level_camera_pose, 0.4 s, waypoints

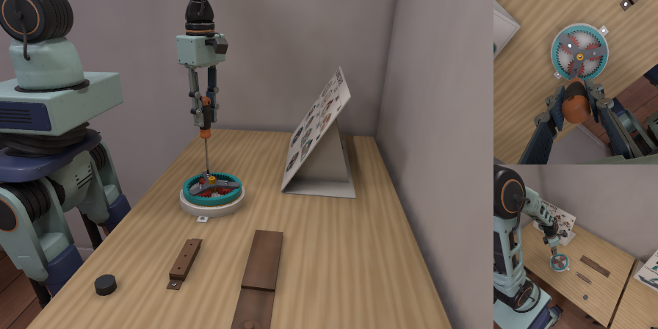R -102 249 829, 0 100 0, -62 0 -78, 31. Base. Camera 466, 0 42 91, 100 1 0
R475562457500600500438500422031 B500500500

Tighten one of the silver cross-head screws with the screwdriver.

R474563457500600500400500498020
